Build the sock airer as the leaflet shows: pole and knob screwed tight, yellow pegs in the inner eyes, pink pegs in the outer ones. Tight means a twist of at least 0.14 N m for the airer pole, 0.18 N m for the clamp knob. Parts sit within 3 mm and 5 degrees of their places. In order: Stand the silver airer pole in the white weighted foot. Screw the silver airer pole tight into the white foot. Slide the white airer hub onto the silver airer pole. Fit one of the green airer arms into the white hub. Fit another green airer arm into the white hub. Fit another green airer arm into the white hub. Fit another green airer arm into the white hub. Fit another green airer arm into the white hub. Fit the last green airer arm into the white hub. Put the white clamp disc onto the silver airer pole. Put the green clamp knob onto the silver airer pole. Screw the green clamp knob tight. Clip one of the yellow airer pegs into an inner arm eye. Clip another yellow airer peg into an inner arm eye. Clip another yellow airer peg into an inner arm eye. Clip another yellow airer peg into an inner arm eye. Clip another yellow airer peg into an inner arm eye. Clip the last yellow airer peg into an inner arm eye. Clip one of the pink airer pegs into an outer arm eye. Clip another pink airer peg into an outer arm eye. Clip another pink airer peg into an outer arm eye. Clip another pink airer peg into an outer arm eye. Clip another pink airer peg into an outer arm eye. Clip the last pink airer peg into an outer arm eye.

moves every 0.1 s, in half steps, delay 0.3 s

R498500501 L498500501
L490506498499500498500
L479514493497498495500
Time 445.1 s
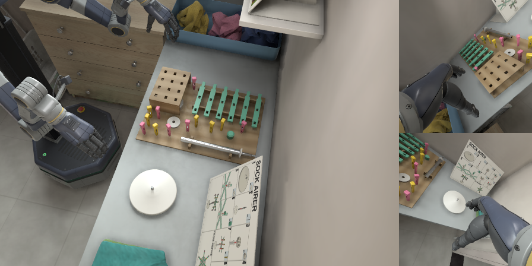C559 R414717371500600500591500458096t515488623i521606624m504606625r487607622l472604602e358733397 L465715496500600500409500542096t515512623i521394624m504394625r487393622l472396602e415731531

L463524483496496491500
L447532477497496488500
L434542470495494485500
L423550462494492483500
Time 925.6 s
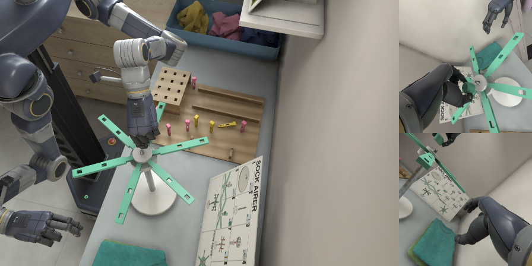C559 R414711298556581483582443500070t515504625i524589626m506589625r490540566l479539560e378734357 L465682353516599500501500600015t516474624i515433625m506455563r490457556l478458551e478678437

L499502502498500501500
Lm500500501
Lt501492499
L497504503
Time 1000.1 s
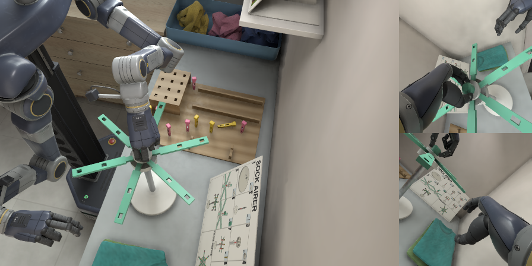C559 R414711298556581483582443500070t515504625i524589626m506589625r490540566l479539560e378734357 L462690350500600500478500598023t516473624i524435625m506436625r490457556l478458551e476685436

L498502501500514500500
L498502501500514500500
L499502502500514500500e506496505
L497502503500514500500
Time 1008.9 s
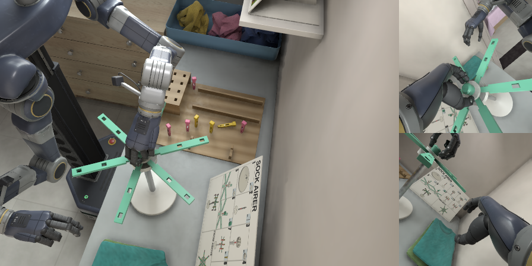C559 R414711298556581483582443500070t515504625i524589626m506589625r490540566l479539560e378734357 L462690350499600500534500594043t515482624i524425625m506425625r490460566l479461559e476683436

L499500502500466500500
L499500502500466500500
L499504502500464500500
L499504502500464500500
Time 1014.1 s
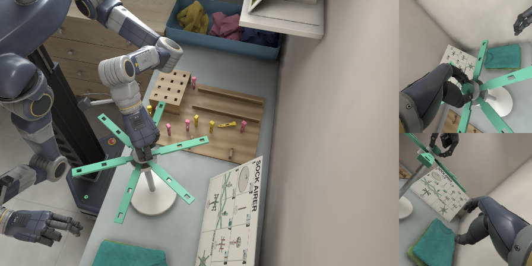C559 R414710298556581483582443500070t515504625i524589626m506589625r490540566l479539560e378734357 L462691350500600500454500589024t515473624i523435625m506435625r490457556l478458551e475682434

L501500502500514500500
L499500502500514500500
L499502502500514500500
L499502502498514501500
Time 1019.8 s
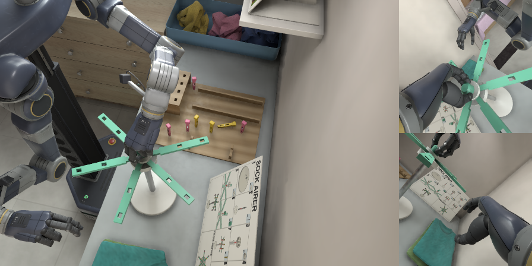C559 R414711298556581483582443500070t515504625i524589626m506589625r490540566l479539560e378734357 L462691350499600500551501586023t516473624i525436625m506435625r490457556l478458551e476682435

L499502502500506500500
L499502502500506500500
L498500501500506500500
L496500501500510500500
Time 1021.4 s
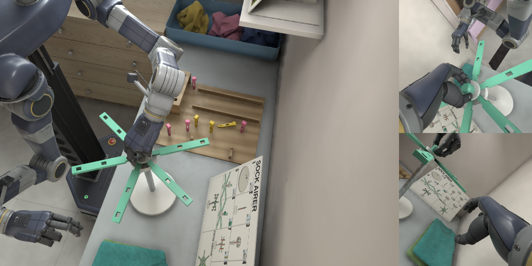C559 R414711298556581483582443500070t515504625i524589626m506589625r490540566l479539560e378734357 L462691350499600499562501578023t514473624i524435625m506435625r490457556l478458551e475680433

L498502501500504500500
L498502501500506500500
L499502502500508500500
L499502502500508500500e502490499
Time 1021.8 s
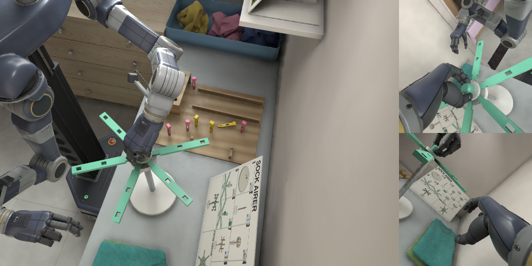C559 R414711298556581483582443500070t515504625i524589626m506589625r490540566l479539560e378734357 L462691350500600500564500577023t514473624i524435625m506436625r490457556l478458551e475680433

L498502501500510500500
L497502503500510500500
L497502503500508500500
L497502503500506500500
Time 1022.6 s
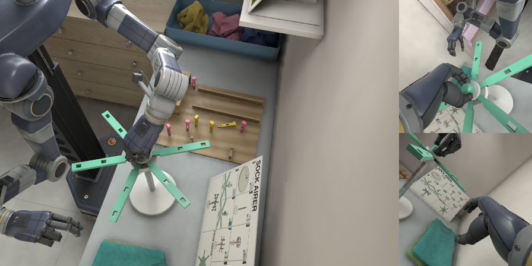C559 R414711298556581483582443500070t515504625i524589626m506589625r490540566l479539560e378734357 L462691350500600500571500571023t515473624i524435625m506436625r490457556l478458551e475678432

L497502503500508500500t497468488m500514494
L497502503499510498500
L497502503499510498500
L497502503500510500500
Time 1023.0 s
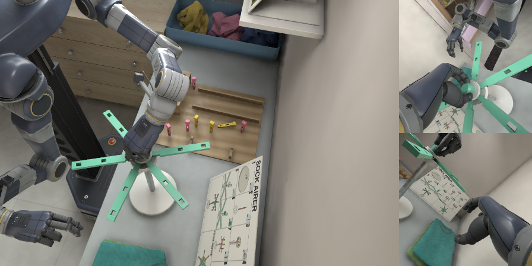C559 R414711298556581483582443500070t515504625i524589626m506589625r490540566l479539560e378734357 L462691350500600500573501569023t515473624i524435625m506436625r490457556l478458551e474677431

hold
L497502503500504500500
hold
L499500502500500500500
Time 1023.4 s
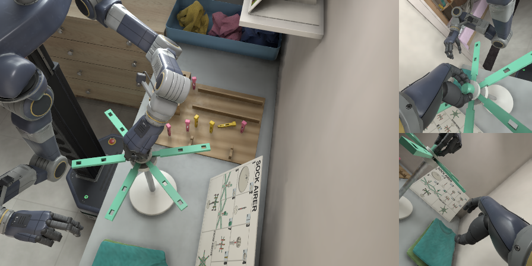C559 R414711298556581483582443500070t515504625i524589626m506589625r490540566l479539560e378734357 L462691350500600500577500564023t515473624i524435625m506436625r490457556l478458551e474676430

hold
hold
hold
hold
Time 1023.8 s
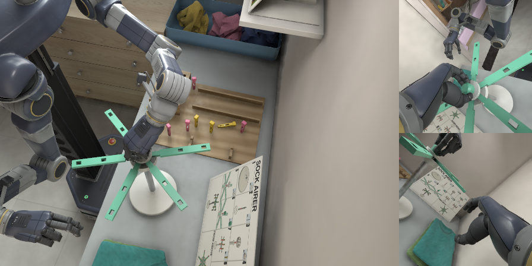C559 R414711298556581483582443500070t515504625i524589626m506589625r490540566l479539560e378734357 L462691350500600500577500564023t515473624i524435625m506436625r490457556l478458551e474676430

hold
Lt496469487
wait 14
Lt496481494i499511497m500509497
Lt499497499i500502499m500502499
Lt500501500i500499500m500499500
L497502503t500502500i499497500m500497500
Lt500503500i499497500m500496500
Lt500505500i500494500m500494500r500501501l500501501
Lt500508500i500492500m500491500r500501502
Lt500506500m501493500r500502506l501502505
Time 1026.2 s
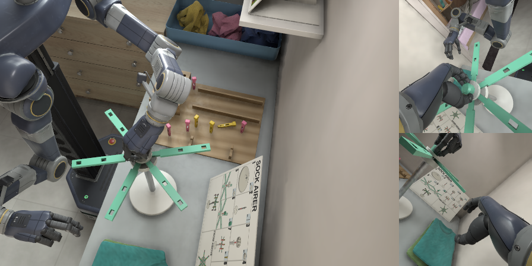C559 R414711298556581483582443500070t515504625i524589626m506589625r490540566l479539560e378734357 L462690350500600500577500563028t515476624i524433625m505433625r490457556l478458551e474676430

Lt500503500r500501504l500501504
Lr500503504l501501506
Lr500501505
Lt500499500l501501503
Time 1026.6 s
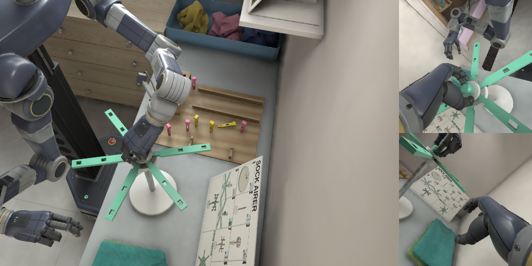C559 R414711298556581483582443500070t515504625i524589626m506589625r490540566l479539560e378734357 L461690350500600500577500563044t515483624i524425625m506424625r490459560l478460554e474676430

hold
Ll500500501
hold
L499496502
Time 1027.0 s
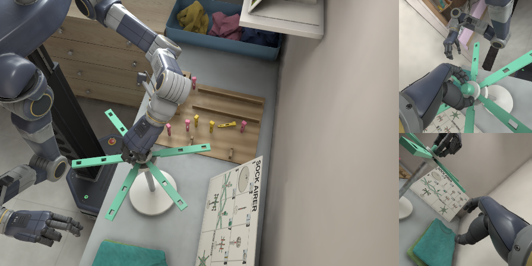C559 R414711298556581483582443500070t515504625i524589626m506589625r490540566l479539560e378734357 L461690350500600500577500563044t515483624i524424625m506424625r491460565l479461559e474676430

L499486502
L499476502
L499472502
L499472502
L499474502r500500501
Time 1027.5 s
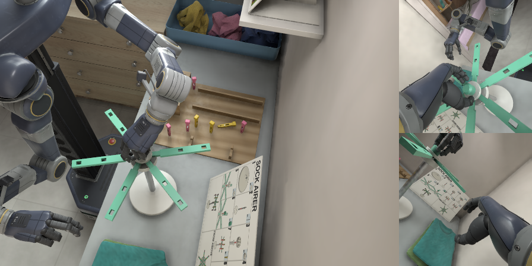C559 R414711298556581483582443500070t515504625i524589626m506589625r490540566l479539560e378734357 L462688350500600500577500563044t515483624i524424625m506424625r490460565l479461559e474675430

L499478502
L499490502
L499498502
hold
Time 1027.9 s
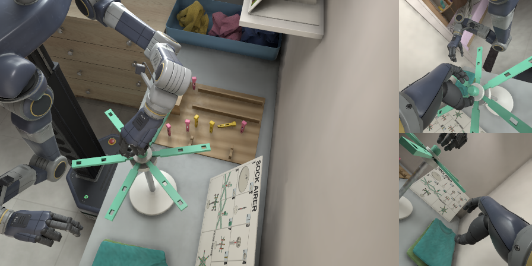C559 R414711298556581483582443500070t515504625i524589626m506589625r490540566l479539560e378734357 L462682350500600500577500563044t515483624i524424625m506424625r490460566l479461559e474671428

hold
Lt500501500i500499500
Lt500505501i499493501m499508496
Lt500515502i496482502m499522483
Lt500523500i493476499m499531463
Lt500523498i494479497m500522458
Lt500515497i495488497m501509473
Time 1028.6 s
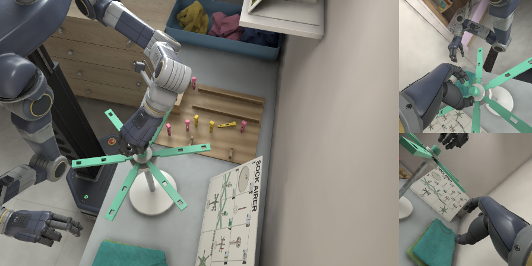C559 R414711298556581483582443500070t515504625i524589626m506589625r490540566l479539560e378734357 L462681350500600500577500563045t515484624i524422626m506426624r490460566l479461559e474670428

Lm501502488
Lm501501494
Lm500500495
hold
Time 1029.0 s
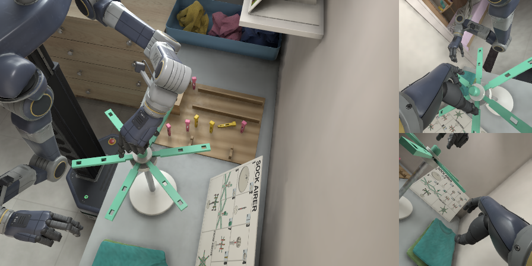C559 R414711298556581483582443500070t515504625i524589626m506589625r490540566l479539560e378734357 L462681350500600500577500563069t515510624i516395624m506456580r490460566l479461559e474670428

hold
hold
hold
hold
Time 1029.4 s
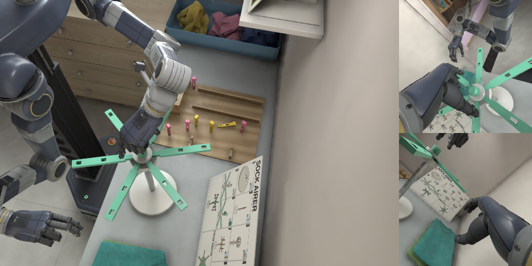C559 R414711298556581483582443500070t515504625i524589626m506589625r490540566l479539560e378734357 L462681350500600500577500563071t515512623i515396624m506456574r490460566l479461559e474670428

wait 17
L499502504t500498501i500501501
L503502512500494500500t500486501i500509501
L509502522501488502500t500484501i500511501
L517504537501482502500i500514500
L523504550503478503500t500489500i500512500
L527502559504472505500t500487500i500512500
L533500563504468505500t500487500i500513500e528526561
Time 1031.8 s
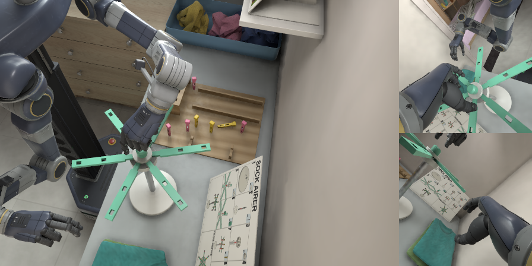C559 R414711298556581483582443500070t515504625i524589626m506589625r490540566l479539560e378734357 L463681353499600500573501568052t515498625i515406625m506456574r490460566l479461559e475672430

L534502565504466505500t500489500i500512500
L534504565504466505500t500491500i500511500
L532506566504466505500t500493500i500505500
L531510564504466505500t500498500i500503500
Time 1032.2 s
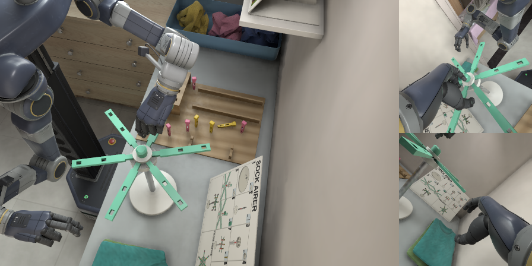C559 R414711298556581483582443500070t515504625i524589626m506589625r490540566l479539560e378734357 L470681366496600501556501583030t515484624i515422625m506456574r490460566l479461559e481678441

L530514560503466503500t500501500
L529518556501466504500t501495499i501508499m500500499r500500499l500500499
L526520555502466506500t500498500i499501500m500500501r499500500l500501500
L524522553502468506500t500494499i500505499m501500500r500500499l500500499
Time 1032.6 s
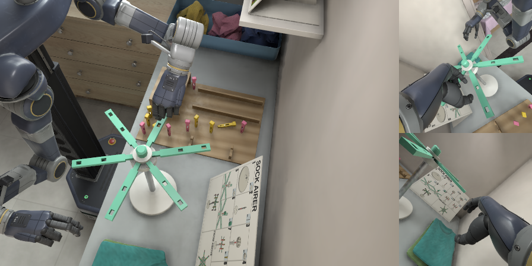C559 R414710298556581483582443500070t515504625i524589626m506589625r490540566l479539560e378734357 L477682380491600502533501595019t515477625i515429625m506457574r490460566l479461559e484685454

L523524552502468506500t500501500i499497500m500500501r500500501l500500501e493530554
L523526552500466506500
L524528553499466504500
L524528553499466504500
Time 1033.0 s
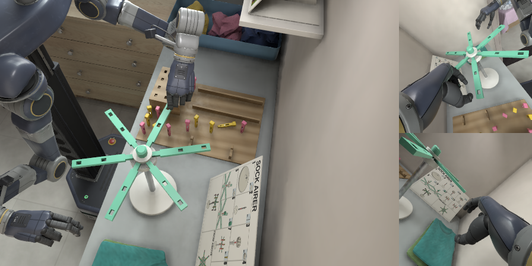C559 R414710298556581483582443500070t515504625i524589626m506589625r490540566l479539560e378734357 L483686391487599500508501600013t515473624i515434625m507457574r490460566l479461559e483692466

L525528551502466506500r500500499
L529532550502468506500
L532540545499468504500
L533548540499466504500
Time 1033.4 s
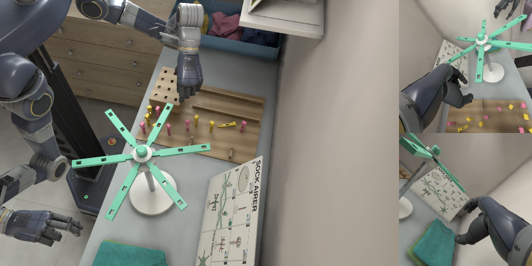C559 R414710298556581483582443500070t515504625i524589626m506589625r490540566l479539560e378734357 L489692402484599495481502598017t515475624i515431625m506457574r490460567l479461560e480700477

L539560532499466504500
L545570524499466502500
L546580516499468502500
L549586511499470502500e455538511
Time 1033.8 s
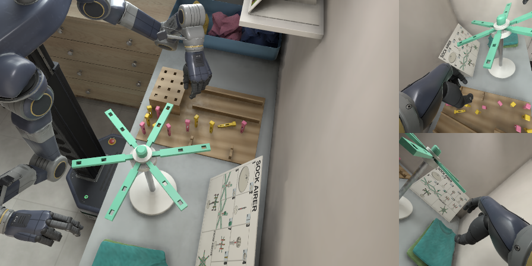C559 R414710298556581483582443500070t515504625i524589626m506589625r490540566l479539560e378734357 L496701412481598490456501590017t515475624i515431625m506457574r490460566l479461560e473708485

L550588508499470502500
L550588508498472501500
L545592506498474501500
L540594507500478500500
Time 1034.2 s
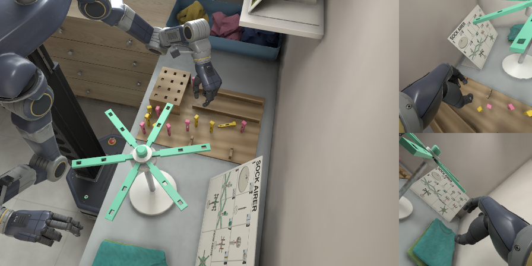C559 R414710298556581483582443500070t515504625i524589626m506589625r490540566l479539560e378734357 L507718415481597484436500577017t515475624i515431625m506457574r490460566l479461560e463718488

L529588506500484500500
L518576505500490500500
L509558504499494498500
L504542501499496498500
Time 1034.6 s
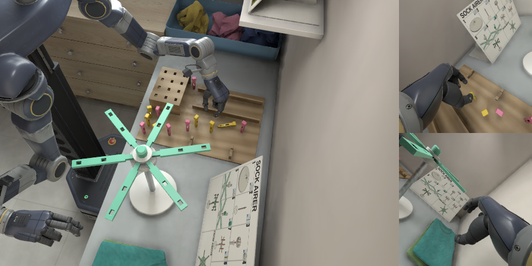C559 R414710298556581483582443500070t515504625i524589626m506589625r490540566l479539560e378734357 L516738416483597481423499564017t515475624i515431625m506457574r490460566l479461560e454724487

L500522500
L498508501
hold
hold
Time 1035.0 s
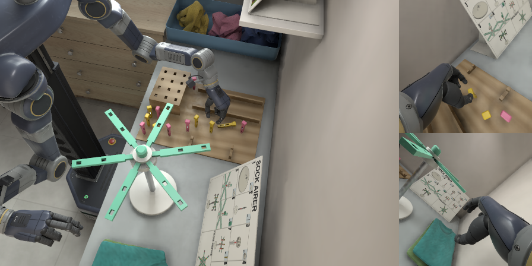C559 R414710298556581483582443500070t515504625i524589626m506589625r490540566l479539560e378734357 L519749416484597479421500561017t515475624i515431625m506457574r490460566l479461560e449727486

L499506502
L497512503
L496516501
L498518501498500501500
L498522501
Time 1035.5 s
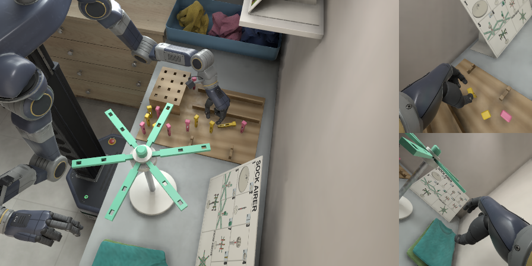C559 R414710298556581483582443500070t515504625i524589626m506589625r490540566l479539560e378734357 L519750416484597480421500561017t515475624i515431625m506457574r490460566l479461560e448728486

L499524502
L500520500
L500516500e502498506
hold
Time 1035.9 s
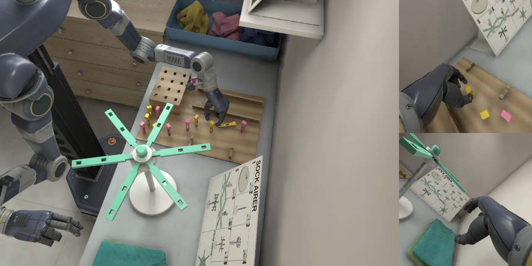C559 R414710298556581483582443500070t515504625i524589626m506589625r490540566l479539560e378734357 L518754416484596479421500561017t515475624i515431625m506457574r490460566l479461560e446729486

hold
hold
hold
Lt500497500i500503500
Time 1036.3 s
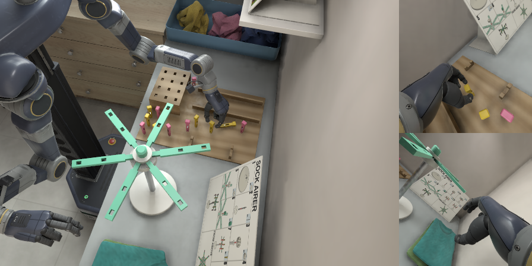C559 R414710298556581483582443500070t515504625i524589626m506589625r490540566l479539560e378734357 L518756416484596479421500561017t515475624i515431625m506457574r490460566l479461560e446729487

Lt500496500i500504500
hold
Lt500497500i500504500
Lt500497500i500504500
Lt500497500i500504500
Lt499497500i500504500
